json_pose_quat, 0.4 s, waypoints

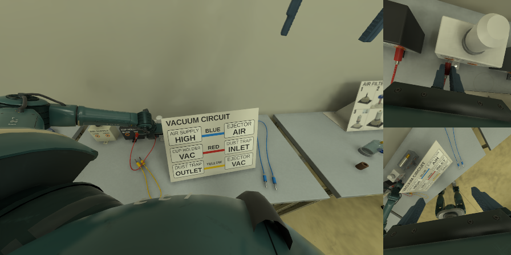R 449 -70 563, 0 0 -100, 0 -100 0, 110. L 448 405 60, 36 20 -91, 47 -88 -1, 13. Base. Head 24 46. Camera 101 31 603, 64 28 -72, 40 -92 0
{"right": {"position": [0.449, -0.070, 0.563], "rotation": [0.001, -1.000, 0.000, -0.001], "gripper": 0.110}, "left": {"position": [0.448, 0.405, 0.060], "rotation": [0.056, -0.948, -0.238, -0.202], "gripper": 0.013}, "base": [0.000, 0.000, 0.000], "head": [0.415, 0.799]}

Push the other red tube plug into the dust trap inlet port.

{"right": {"position": [0.451, -0.069, 0.562], "rotation": [0.000, -1.000, 0.000, 0.000]}, "left": {"position": [0.464, 0.414, 0.061], "rotation": [0.058, -0.946, -0.238, -0.212], "gripper": 0.000}, "head": [0.414, 0.797]}
